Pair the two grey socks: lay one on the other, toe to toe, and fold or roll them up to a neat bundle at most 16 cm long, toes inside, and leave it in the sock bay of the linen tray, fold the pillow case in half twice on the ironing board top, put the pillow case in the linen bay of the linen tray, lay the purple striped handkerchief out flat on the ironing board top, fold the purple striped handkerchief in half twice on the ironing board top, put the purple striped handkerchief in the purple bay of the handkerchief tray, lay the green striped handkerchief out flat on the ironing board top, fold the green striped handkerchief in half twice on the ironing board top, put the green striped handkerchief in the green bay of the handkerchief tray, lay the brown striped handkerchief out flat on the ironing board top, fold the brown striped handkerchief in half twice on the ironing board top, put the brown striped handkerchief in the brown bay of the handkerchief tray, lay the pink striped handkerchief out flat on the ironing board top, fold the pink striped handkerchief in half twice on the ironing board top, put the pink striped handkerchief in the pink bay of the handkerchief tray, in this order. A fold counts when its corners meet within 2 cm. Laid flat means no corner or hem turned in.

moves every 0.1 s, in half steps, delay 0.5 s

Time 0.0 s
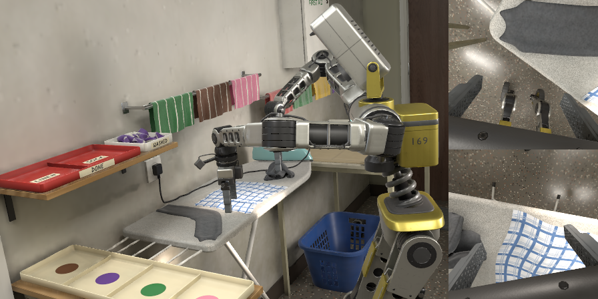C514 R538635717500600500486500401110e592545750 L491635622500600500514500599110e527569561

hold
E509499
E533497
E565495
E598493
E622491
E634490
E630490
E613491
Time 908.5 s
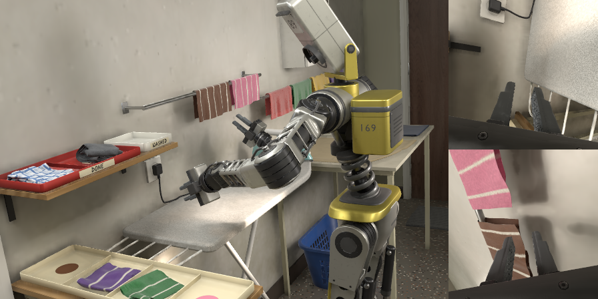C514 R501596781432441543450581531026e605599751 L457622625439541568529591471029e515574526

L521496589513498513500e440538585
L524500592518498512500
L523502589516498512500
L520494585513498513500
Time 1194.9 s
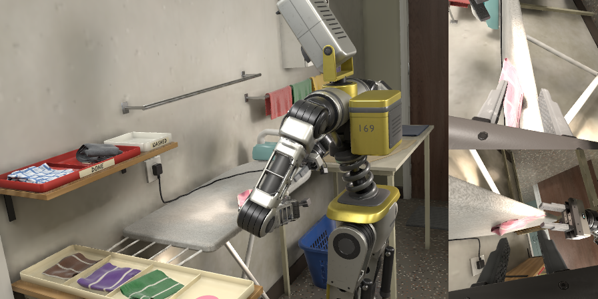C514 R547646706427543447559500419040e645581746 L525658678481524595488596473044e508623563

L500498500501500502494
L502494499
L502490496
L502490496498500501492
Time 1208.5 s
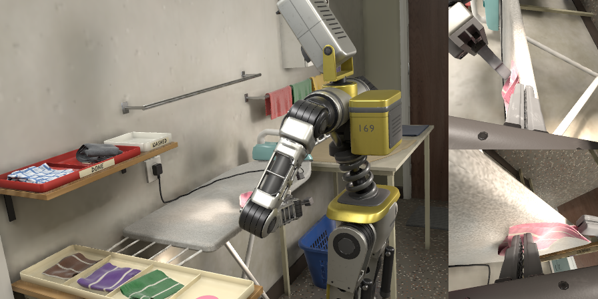C514 R520655698435567463549500413004e617597750 L528657678481524595487595473001e509624562

hold
L501496497
L502496496
L501498494
R500504500 L500500493
L500500493
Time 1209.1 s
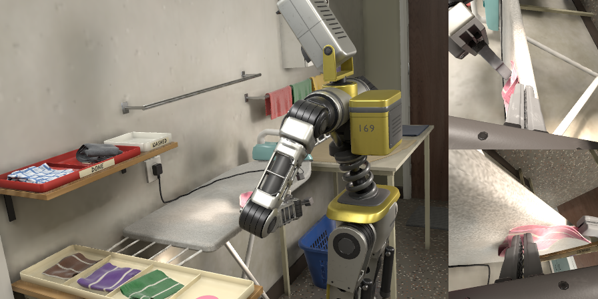C514 R520655698435567463549500413004e617597750 L528657678481524595487595473001e509624562

L503500493
L503500493
hold
hold
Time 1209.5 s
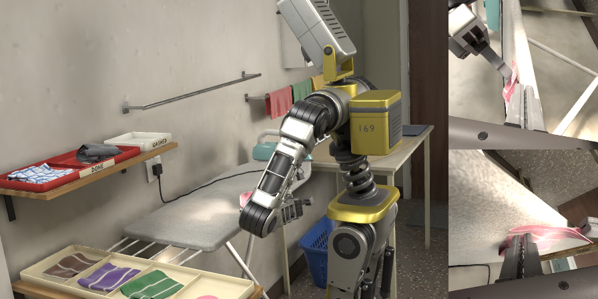C514 R520655698435567463549500413004e617597750 L528657676481524595487595473001e509623561

hold
L500500500500500500514
L501502497500500500510
L502502492
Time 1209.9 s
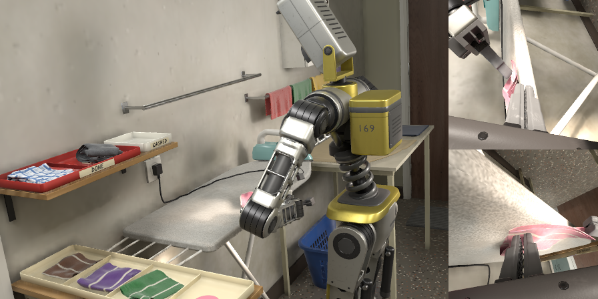C514 R520655698435567463549500413004e617597750 L528657675481524595487595473001e509623560

L504502483
L504504481502498499503
L503506479500498500513
L501504480500500500500
L501500483500500500510
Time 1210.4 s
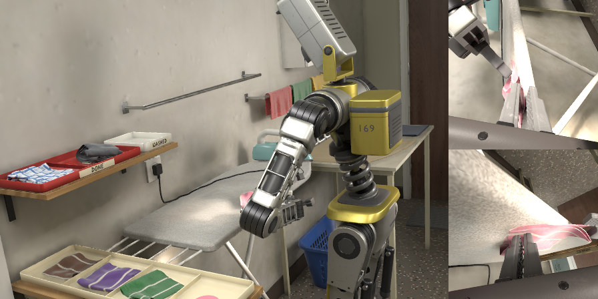C514 R520655698435567463549500413004e617597750 L529657674481524595487595473011e510623559

L501498490500500500500
L501496497
hold
hold
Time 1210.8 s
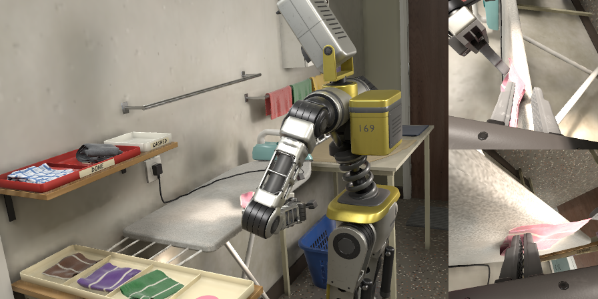C514 R520655698435567463549500413004e617597750 L529658670481524595488596473024e511622556

hold
R501492502 L500500500500500500505
R504476502502500499505 L500502500
R507462507
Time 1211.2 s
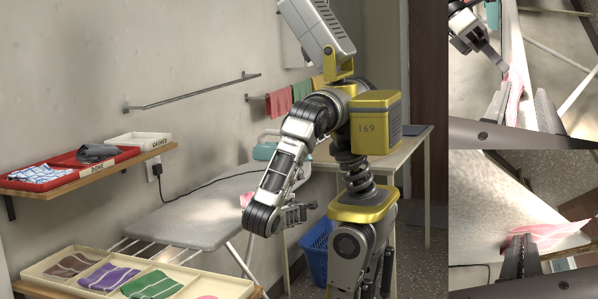C514 R520655698435567463549500413004e617597750 L530657668481524595488596473034e511621554

R513458513500500500506 L500500500500500500497
R519460521
R522464526500500500505
R525470531
R527476535500500500505
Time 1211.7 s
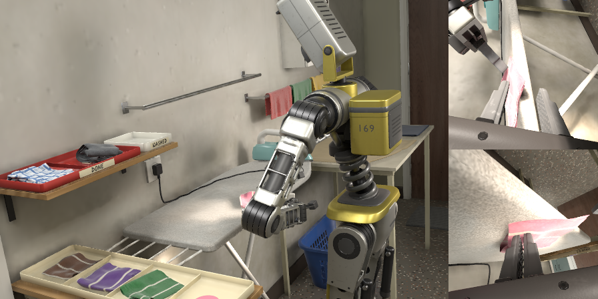C514 R521652698435567464549500413008e618594751 L529657668481524595488596473039e511621554

R527478535500498500500 L498502504
R527478535500496500505 L495504508500500500503
R527478535501494497500 L492504517
R527480535502492496506 L491504523
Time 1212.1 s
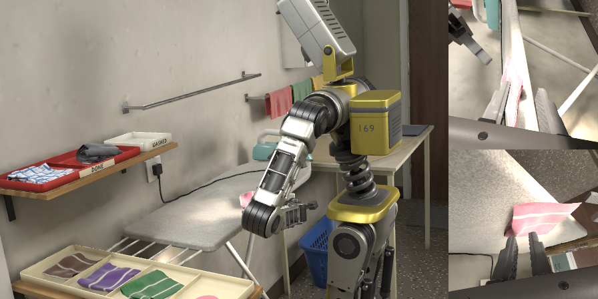C514 R525643703435567464549500413017e625586752 L529657668481524595488596473036e511621554

R528480536502490496500 L491504523
R531480537502490496505 L492502522
R529482538501490497500 L492500522
R527484538501490497500 L494500520
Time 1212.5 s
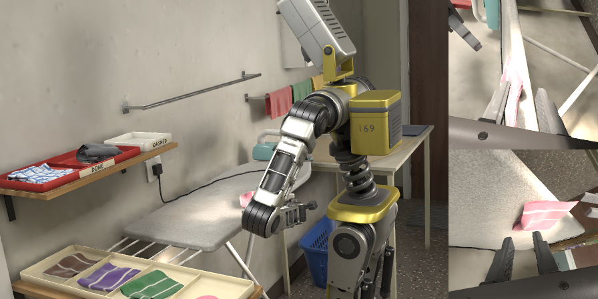C514 R531638711436568463551500414027e633579752 L529658670481524595488596473039e511622556

R520490530502492499500 L496498517
R514494522502494499500 L498498511
R507498510 L497500507
R500500504500500500505
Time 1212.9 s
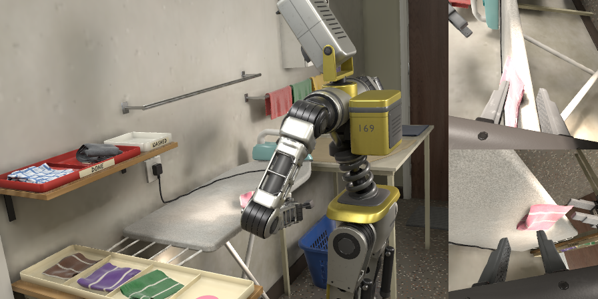C514 R538633719441570460557500418038e640574750 L527658675481524595488596473039e510623560

L500500500
R502500499500500500497
hold
hold
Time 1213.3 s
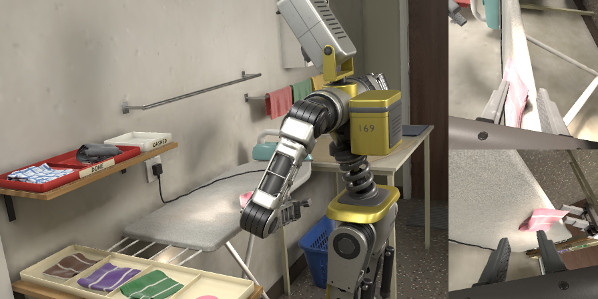C514 R542631725444571457561500421038e642572749 L526658678481524595488596473039e510624562

hold
hold
hold
R499502498
